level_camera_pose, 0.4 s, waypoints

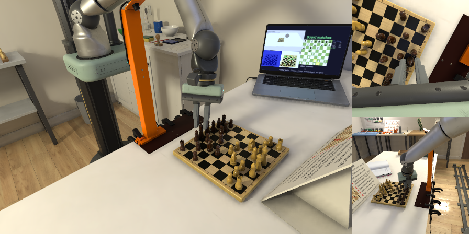R 49 364 535, -9 96 -25, -94 0 33, 16. Camera 1169, -4 53 85, 100 7 0
R512591384491596475406500533016

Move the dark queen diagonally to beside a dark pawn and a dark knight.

R512592384491596475406500533010
